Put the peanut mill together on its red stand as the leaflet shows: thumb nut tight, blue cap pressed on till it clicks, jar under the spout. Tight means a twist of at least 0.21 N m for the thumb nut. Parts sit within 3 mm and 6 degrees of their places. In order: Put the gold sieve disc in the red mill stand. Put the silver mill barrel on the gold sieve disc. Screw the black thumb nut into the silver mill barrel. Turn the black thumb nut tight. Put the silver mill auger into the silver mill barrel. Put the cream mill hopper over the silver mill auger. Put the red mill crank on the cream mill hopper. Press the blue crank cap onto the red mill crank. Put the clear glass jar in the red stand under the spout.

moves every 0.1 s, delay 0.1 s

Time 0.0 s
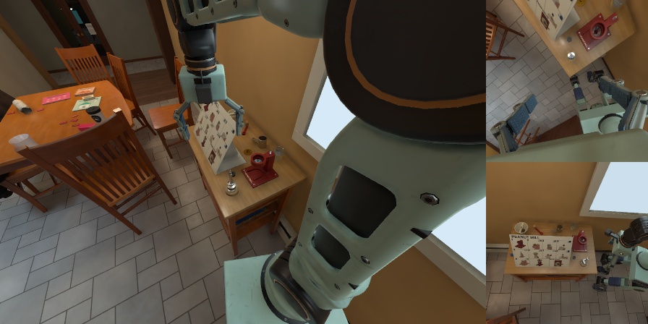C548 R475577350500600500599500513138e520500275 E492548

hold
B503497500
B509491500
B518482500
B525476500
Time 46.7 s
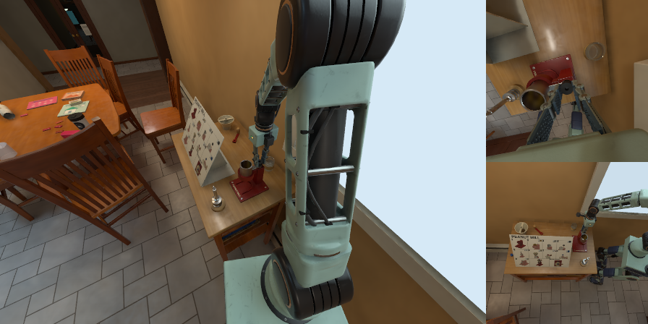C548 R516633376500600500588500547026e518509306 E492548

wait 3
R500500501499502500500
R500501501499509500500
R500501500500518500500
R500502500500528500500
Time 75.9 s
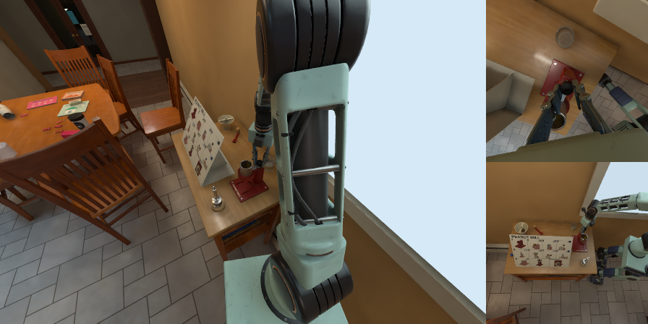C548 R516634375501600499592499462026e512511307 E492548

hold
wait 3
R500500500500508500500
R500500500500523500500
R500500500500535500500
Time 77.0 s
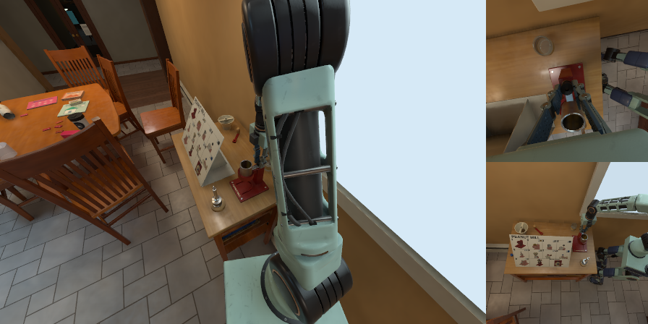C548 R515634375500600499548499412026e508511307 E492548

R500500500500539500500
R500500500499539499500
R500500500499540499500
R500500500500539500500
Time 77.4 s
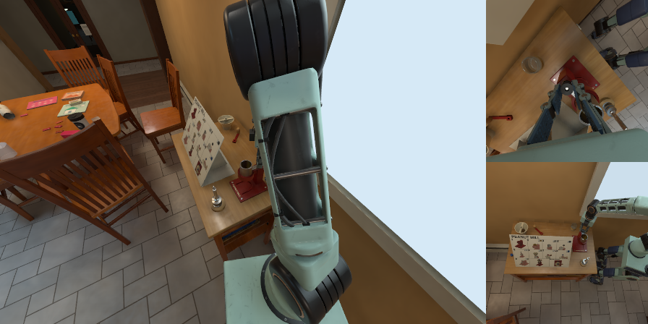C548 R515634376499600499490499400026e505512307 E492548

R500500500500539500500
R500500500499539500500
R500500500499540500500
R500500500499540500500
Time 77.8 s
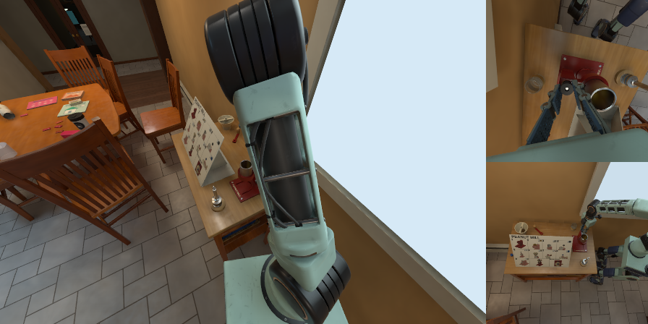C548 R515634376498600500436499424026e500513306 E492548

R500500500499539500500
R500500500499539500500
R500500500499540500500
R500500500499540500500
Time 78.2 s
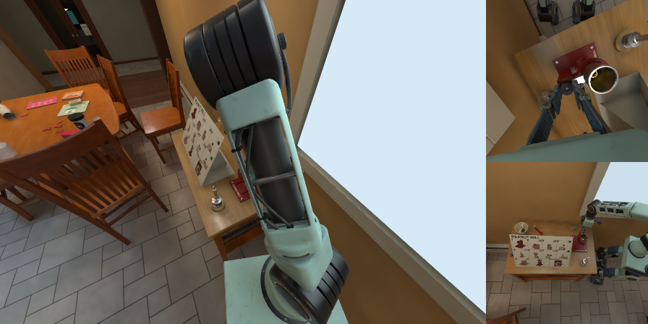C548 R515634376498600500404498472026e495515306 E492548

R500500500500539500500
R500500500500533500500
R500500500500528500500
R500500500500520500500
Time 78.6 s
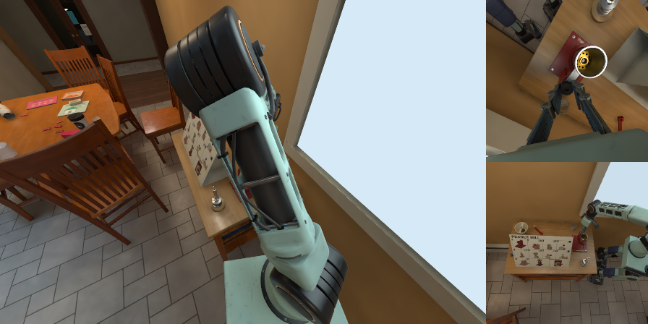C548 R515634376499600501403498526026e489518306 E492548

R500500500500510500500
hold
hold
R500500500500500500515
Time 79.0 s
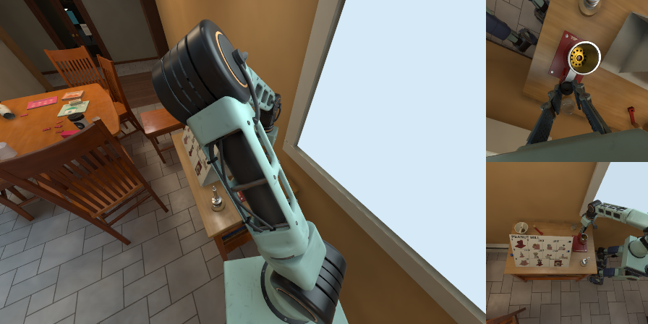C548 R515634376499600501408498539026e485521306 E492548

hold
hold
hold
hold
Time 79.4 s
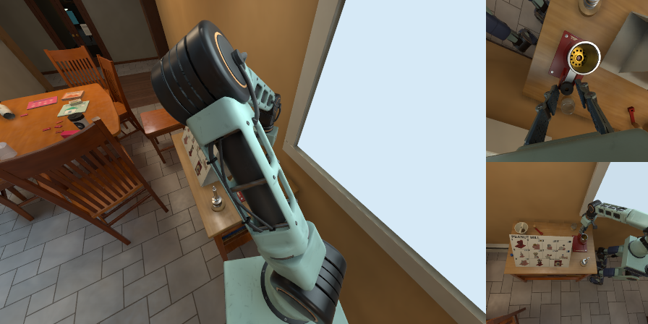C548 R515634376499600501408498539041e484521306 E492548

hold
R500500500500489500500
R500500500500465500500
R501500499500447500500
R500500499500441501500
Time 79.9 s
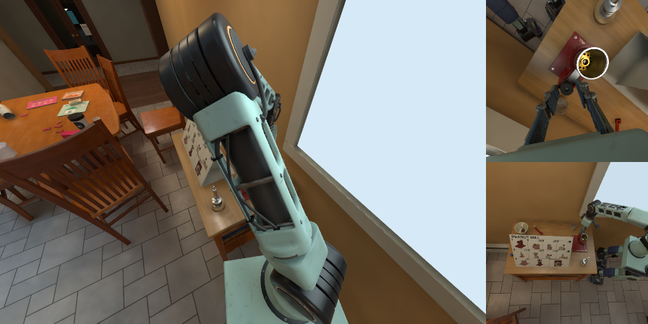C548 R515634376499600500400499494041e490518306 E492548

R500500500500442501500
R500499501500440500500
R500499500501440500500
R499500500501441501500
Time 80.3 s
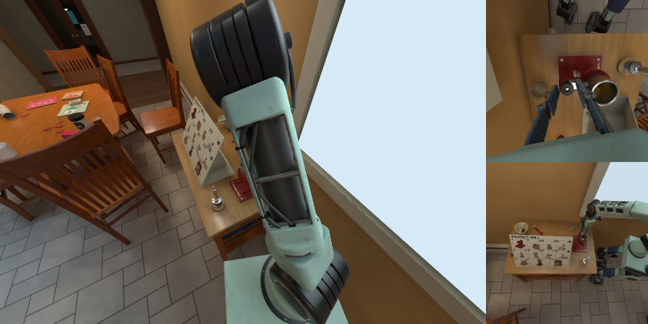C548 R515634376499600499434498425041e496515307 E492548

R500500500500441501500
R500500500500440500500
R500500499500441500500
R500500499500442500500
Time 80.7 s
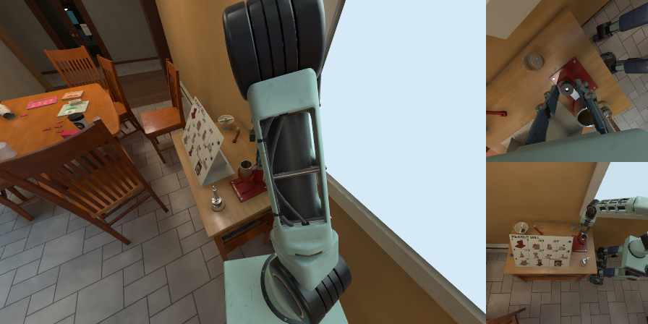C548 R515634375499600498517498402041e504513307 E492548

R500500501500441501500
R499500501500441501500
R500499500500452500500
R500500499500476500500
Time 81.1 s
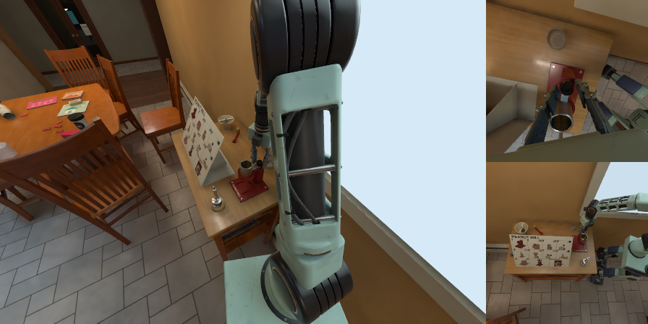C548 R515634376500600498587499450041e510511307 E492548

R500500500
hold
hold
hold
R500500500500500500460
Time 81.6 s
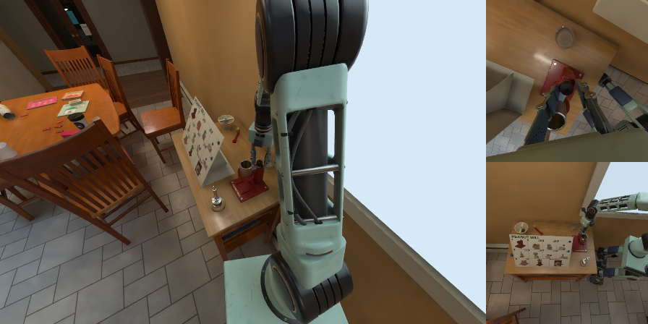C548 R516634376501600498592499461041e512511307 E492548

hold
hold
hold
hold
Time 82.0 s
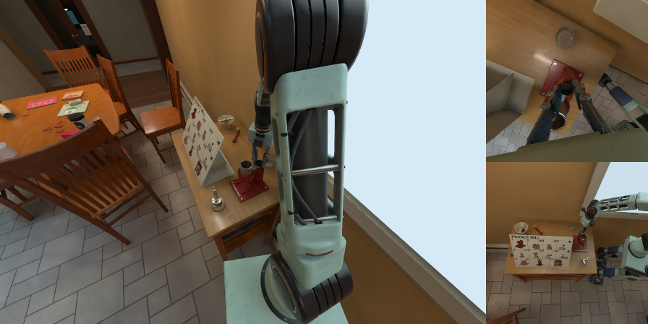C548 R516634376501600498592499461027e512511307 E492548

hold
hold
hold
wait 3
R500500500500508500500
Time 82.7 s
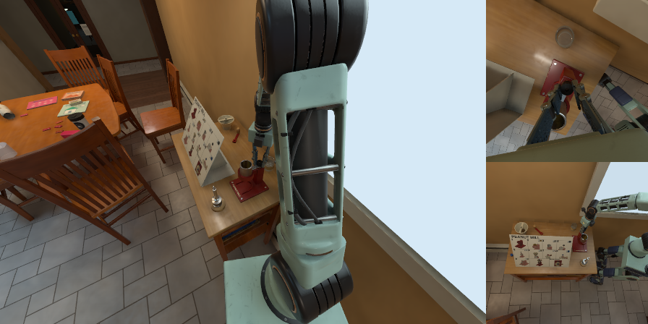C548 R516634376501600498592499461026e512511307 E492548

R500500500500523500500
R500500500500535500500
R500500500500539500500
R500500500500540500500
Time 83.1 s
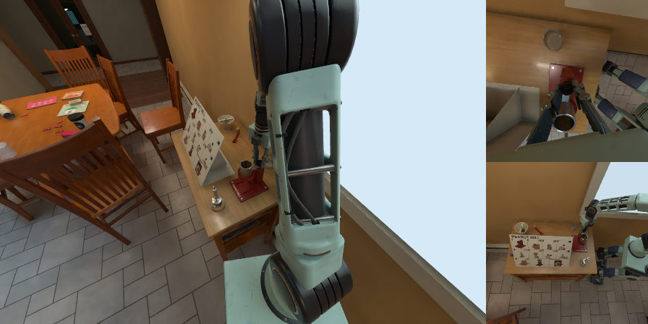C548 R515634376500600498571499430026e510511307 E492548

R500500500500539499500
R500500500499539499500
R500500500499539500500
R500500500499539500500
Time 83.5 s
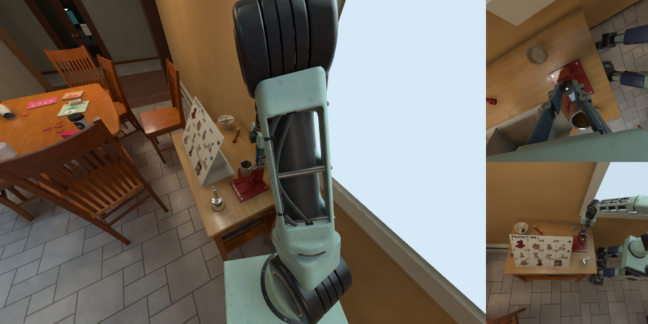C548 R515634376499600498519499402026e506512307 E492548

R500500500499539500500
R500500500499539500500
R500500500499539500500
R500500500499539500500
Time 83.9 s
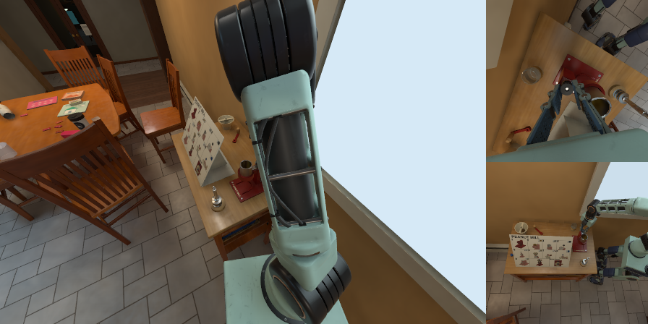C548 R515634376498600499461498408026e503513307 E492548

R500500500499540500500
R500500500499540500500
R500500500499539500500
R500500500499539500500
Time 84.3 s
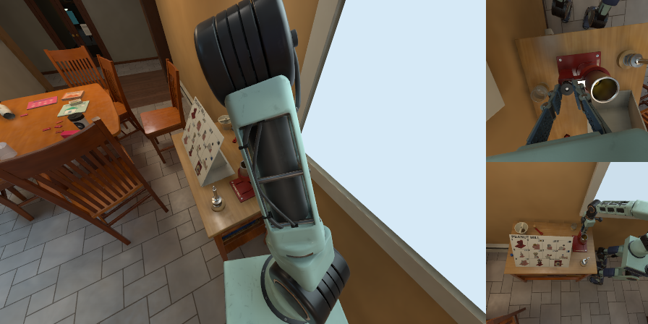C548 R515634376498600500412498453026e496515306 E492548

R500500500499539500500
R500500500499539500500
R500500500499539500500
R500500500500533500500
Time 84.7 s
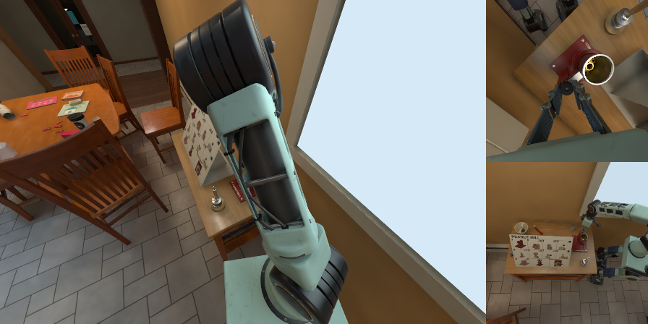C548 R515634376498600501400498503026e492517306 E492548

R500500499500527500500
R500500500500520500500
R500500500500510500500
hold
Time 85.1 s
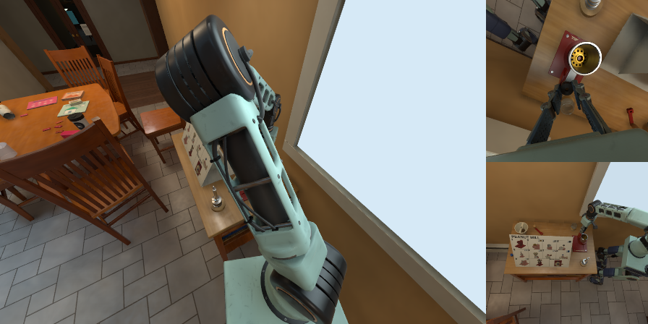C548 R515634376499600501408498538026e486520306 E492548

hold
R500500500500500500515
hold
hold
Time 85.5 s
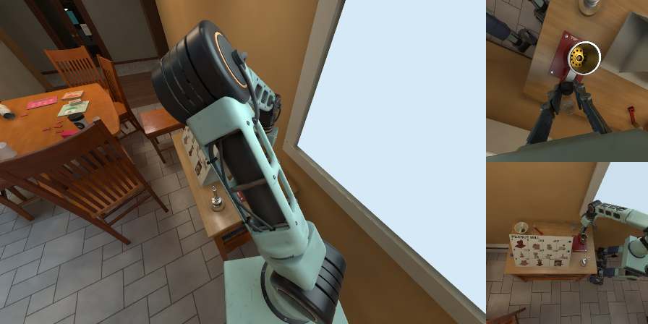C548 R515634376499600501408498539033e484521306 E492548

hold
hold
hold
R500500500500489500500
R500500500500465500500
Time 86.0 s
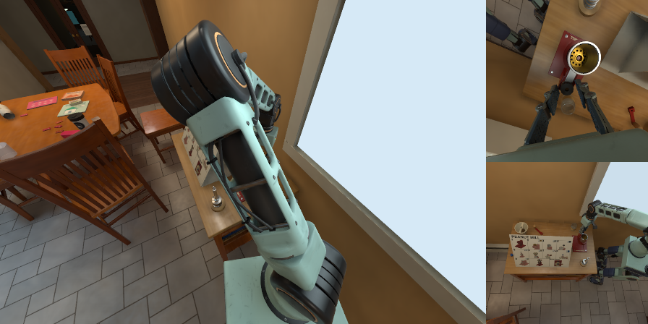C548 R515634376499600501406498533041e485520306 E492548

R501500500500448500500
R500500500500442501500
R500500500500440501500
R500499499500440500500
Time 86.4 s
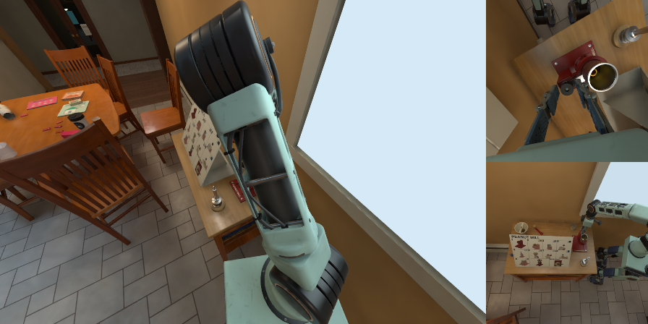C548 R515634376498600499407498463041e492517307 E492548

R500499500501440500500
R499500500501440501500
R500500500500441501500
R500500500500442500500
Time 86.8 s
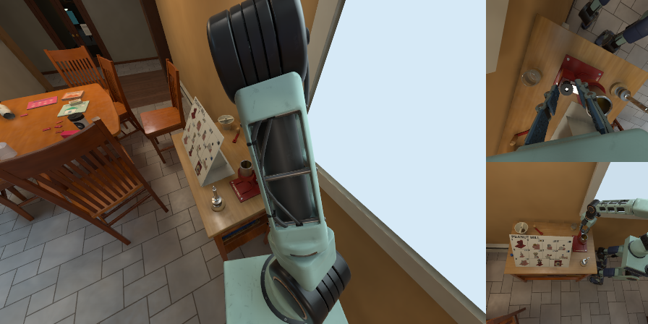C548 R515634376498600499473498404041e501514307 E492548

R500500500500441500500
R500500500500440500500
R500500500500440501500
R500500500500441501500
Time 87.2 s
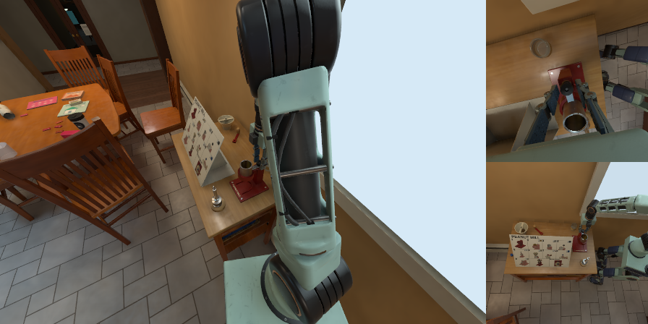C548 R515634375500600498567498425041e509512307 E492548

R500499500500452500500
R500500500500475500500
hold
hold
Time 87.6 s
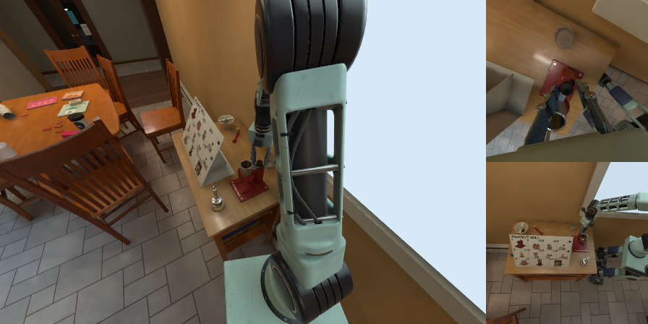C548 R516634376501600498592498461041e512511307 E492548

hold
hold
R500500500500500500460
hold
hold
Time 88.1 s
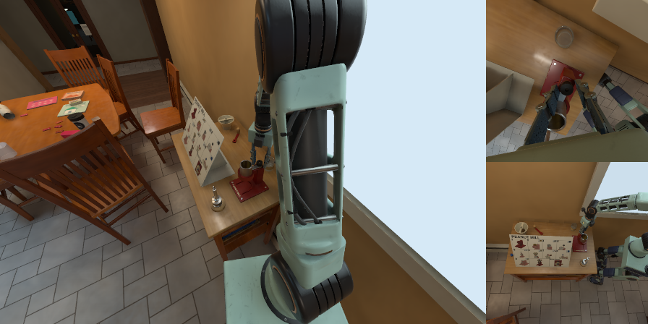C548 R516634376501600498592498461040e512511307 E492548

hold
hold
hold
hold
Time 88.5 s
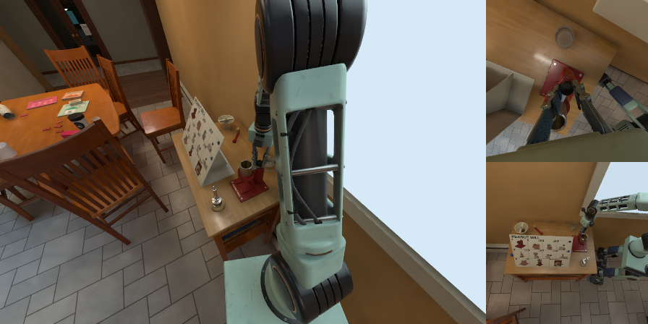C548 R516634376501600498592499461026e512511307 E492548

hold
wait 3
R500500500500508500500
R500500500500523500500
R500500500500535500500
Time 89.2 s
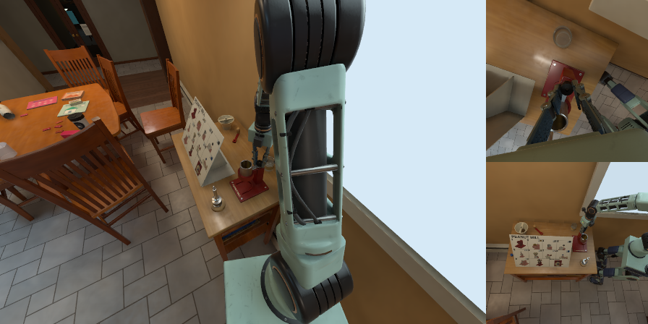C548 R516634376501600498588499452026e511511307 E492548

R500500500500539500500
R500500500500539500500
R500500500500539499500
R500500500500540499500
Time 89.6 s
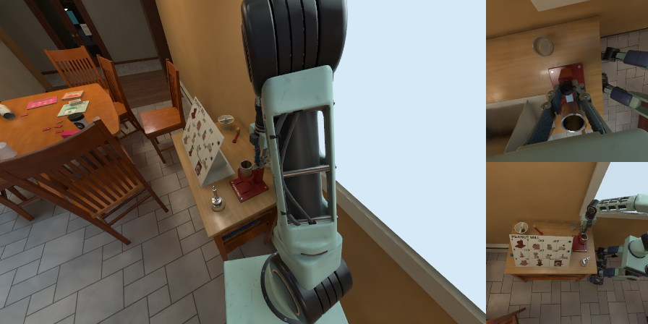C548 R515634376499600498547499412026e508512307 E492548

R500500500499539500500
R500500500499539500500
R500500500499539500500
R500500500499539500500
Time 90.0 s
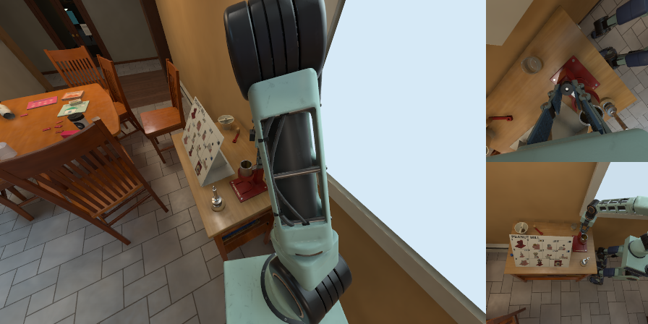C548 R515634376498600499489499401026e504512307 E492548

R500500500499540500500
R500500500499539500500
R500500500499539500500
R500500500499540500500
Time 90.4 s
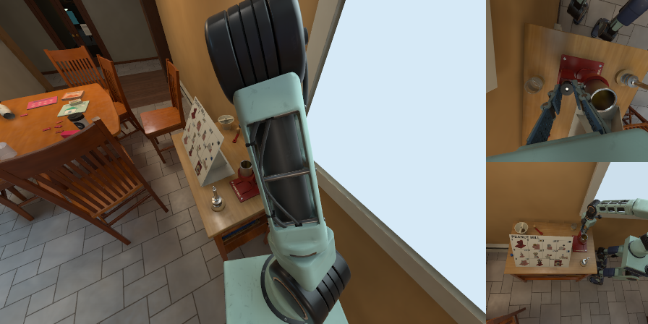C548 R515634376498600500435498424026e500514307 E492548

R500500500499540500500
R500500500499539500500
R500500500499539500500
R500500500499540500500
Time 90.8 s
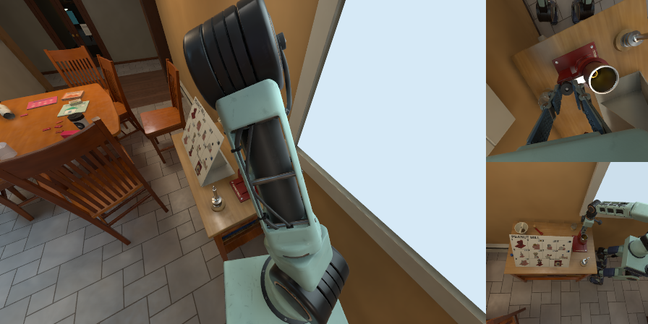C548 R515634376498600501403498474026e495515306 E492548

R500500500499539500500
R500500500500533500500
R500500500500527500500
R500500500500519500500
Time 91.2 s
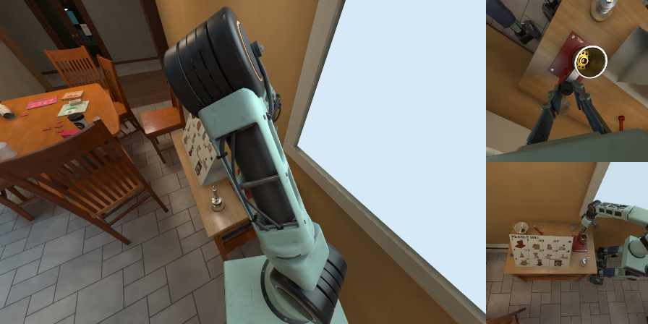C548 R515634376499600501404498527026e489518306 E492548

R500500500500509500500
hold
hold
R500500500500500500515
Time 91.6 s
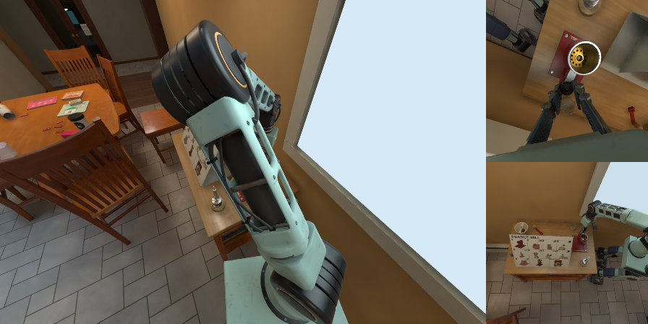C548 R515634376499600501408498539026e484521306 E492548

hold
hold
hold
hold
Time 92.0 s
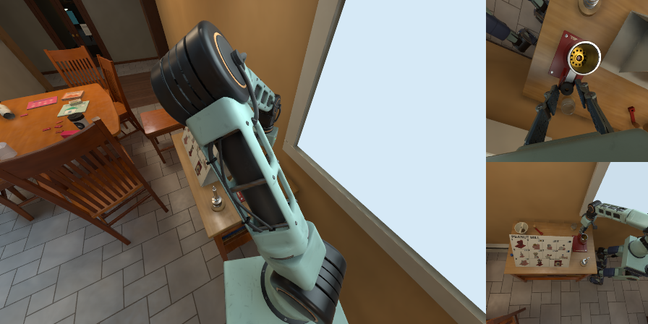C548 R515634376499600501408498539041e484521306 E492548

hold
R500500500500489500500
R500500500500465500500
R500500500500447500500
R500500500500442501500
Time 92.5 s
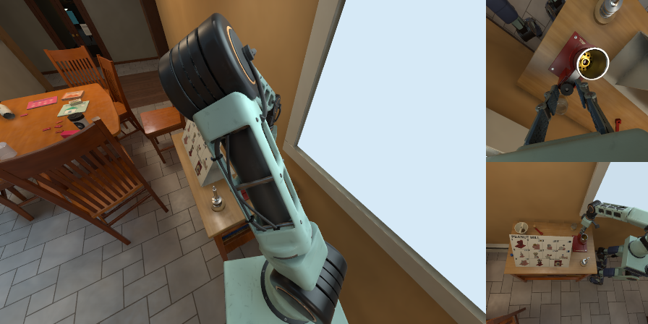C548 R515635376498600501400498505041e487519306 E492548

R500500499500441501500
R501499500501440500500
R500499500501440500500
R500500500500440500500
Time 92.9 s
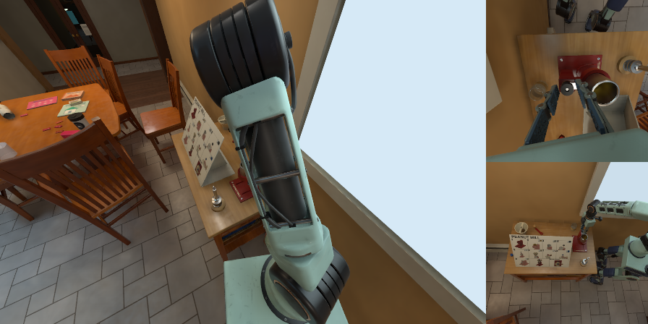C548 R515634376498600500433498426041e496515307 E492548

R500500500500440500500
R500500500500441501500
R500500500500441501500
R500500501500440500500
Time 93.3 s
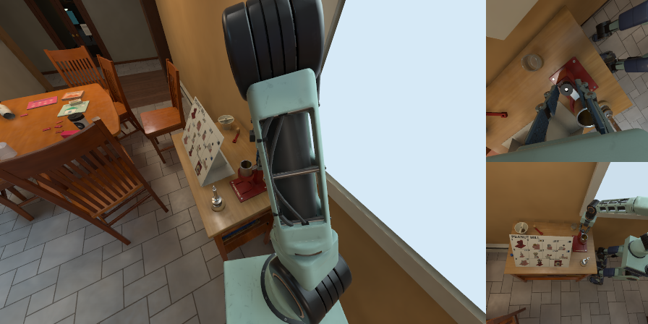C548 R515635375499600498516498401041e504513307 E492548

R499500500500440500500
R500500500500442500500
R500499500500451500500
R500500499500475501500
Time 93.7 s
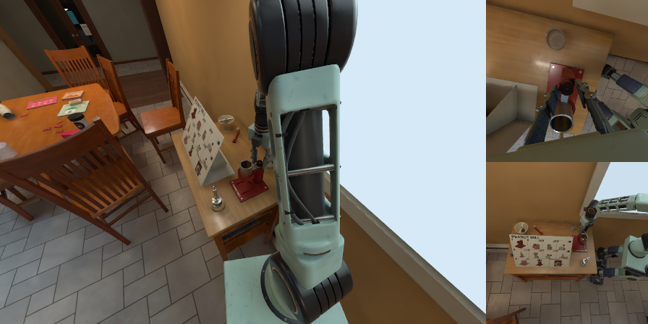C548 R516634376501600498590498456041e511511307 E492548

hold
R500500500500500500500
hold
hold
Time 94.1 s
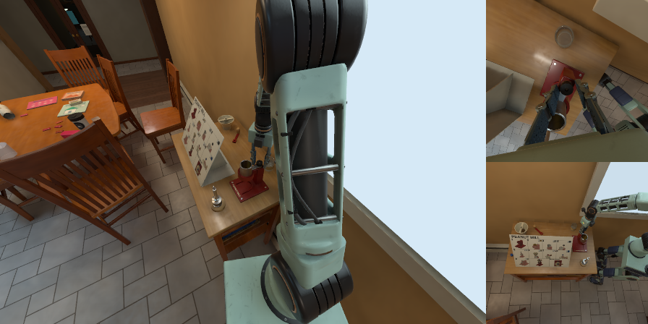C548 R516634375501600498592499461041e512511307 E492548

R500500500500500500460
hold
hold
hold
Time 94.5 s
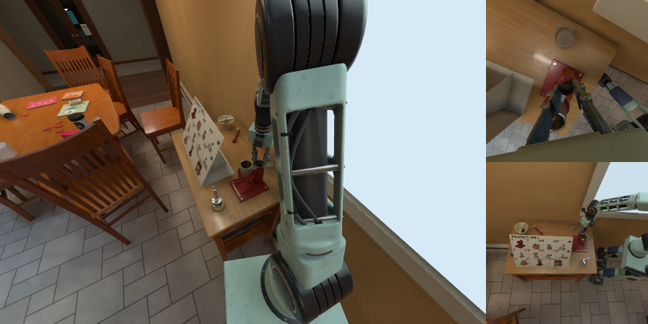C548 R516634376501600498592499461027e512511307 E492548

hold
hold
hold
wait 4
R500500500500508500500
